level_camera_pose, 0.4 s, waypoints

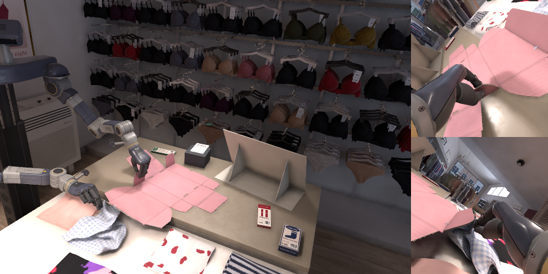R -382 778 962, 64 67 -38, 58 -74 -34, 0, tips 15 43 124, 23 47 125, 6 47 126, -10 43 56, -22 42 51. L -265 769 1196, 0 100 0, -82 0 58, 0, tips 16 -39 124, 20 -51 125, 8 -51 124, -10 -43 56, -22 -42 51. Base. Camera 820, 3 41 91, 100 -7 0
R404694491564567462558426466000t500500500i500500500m500500500r500500500l500500500 L434692549500600500418500558000t500500500i500500500m500500500r500500500l500500500 B500500500

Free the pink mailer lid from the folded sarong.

R403692488t504530484i496486493m498486491 Lt505473487i499514493m497511494l501501501
